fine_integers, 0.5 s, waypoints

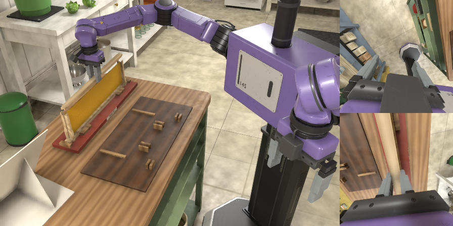R 516 -528 184, -2 -1 -100, 61 -79 -1, 23. L 423 407 403, 0 0 -100, 0 -100 0, 94. Base. Camera 854 673 899, -40 -69 -60, -86 51 -2
51589,-52759,18411,-29703,-10213,266,2272,42313,40692,40305,31413,1,-1,9400,0,0,0

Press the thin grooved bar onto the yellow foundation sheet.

51646,-52981,17764,-29738,-10232,255,1051,42271,40787,40321,31408,7,-12,9400,14,1,9
